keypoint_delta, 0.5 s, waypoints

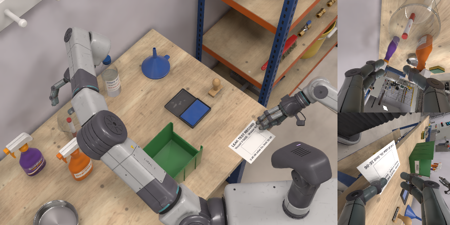R 307 1576 842, -78 53 -33, -49 -85 -21, 28, tips 0 -23 145, 12 22 146, -12 22 146. L -374 1389 824, -53 69 -50, 84 31 -45, 40, tips 0 29 146, 12 -28 147, -12 -28 147. Camera 2529, -2 87 50, 100 2 0

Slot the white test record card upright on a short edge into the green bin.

R590552509467454487485435495t500499500i500501500m500501500 L500500500504501498496498502t500500500i500500500m500500500
